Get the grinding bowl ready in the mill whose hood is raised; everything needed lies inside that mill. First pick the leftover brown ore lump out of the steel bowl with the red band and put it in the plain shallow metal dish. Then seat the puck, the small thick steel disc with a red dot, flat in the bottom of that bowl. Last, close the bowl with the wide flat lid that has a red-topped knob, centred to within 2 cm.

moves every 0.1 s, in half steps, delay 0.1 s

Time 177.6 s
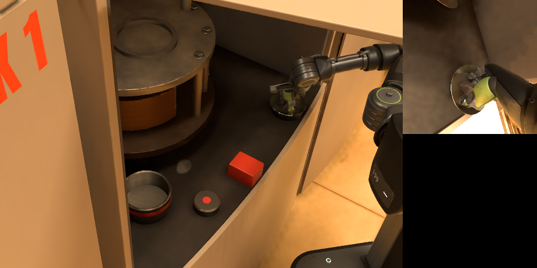C545 R582774559511598484489517598049t516520614i526589613m506580614r488546560l474544555e658715550

Ri500498500m501501500l500500502
Ri500496501m501501500
Rm501501500r500500501
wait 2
R500474498
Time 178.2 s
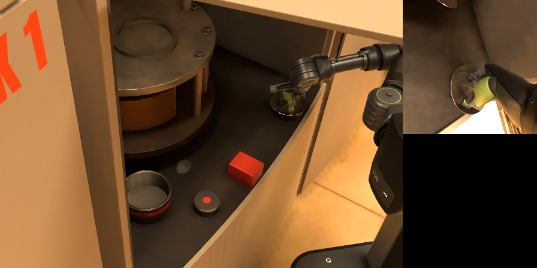C545 R582774559511598484489517598048t516520614i526586613m507580614r488546563l474544558e658715550

R497448497t500496500i500505499m500505500
R486430487500496502500t500490500i500510498m500510500
R471428472500490502500t500485500i500513497m500514500
R448444449502484501500t500482499m499516500
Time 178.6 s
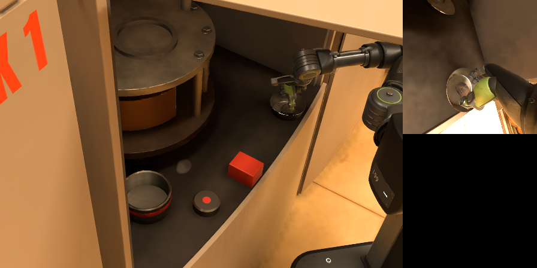C545 R581767558511598484489517598052t516518614i526589613m507583614r488546564l474544558e658715550

R431464428504480501500m499512500
R425480413505478503500t500492500
R428488406503480503500
R433496403503480503500t500499500
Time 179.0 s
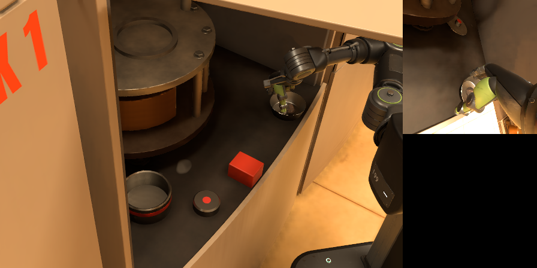C545 R568756545510599488475514596084t516499613i526599610m507601614r488546564l474544558e642715557

R437498400503478503500
R438500398503478505500
R438500400503478505500
R440502399503476505500
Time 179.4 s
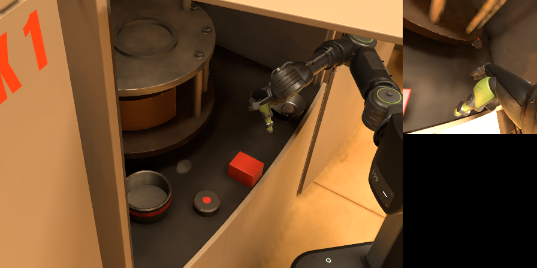C545 R555756525509599492461511591084t516498613i526599610m506602614r488546564l474544558e618716558

R440502399503476505500
R440502397501476506500
R442500397501478506500
R442502397501478506500
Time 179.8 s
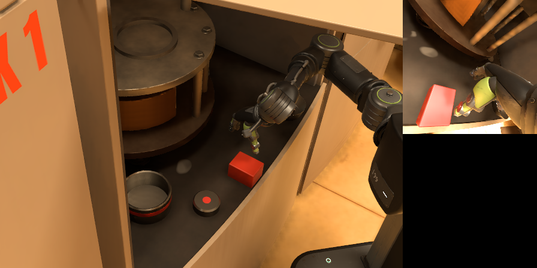C545 R542756504507600496446507584084t516498613i526599610m506602614r488546564l474544558e595716550

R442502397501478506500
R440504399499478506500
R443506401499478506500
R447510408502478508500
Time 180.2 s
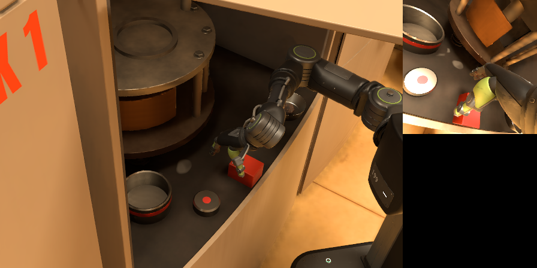C545 R530757483505600499434504575084t516498613i526599610m506602614r488546564l474544558e578716536

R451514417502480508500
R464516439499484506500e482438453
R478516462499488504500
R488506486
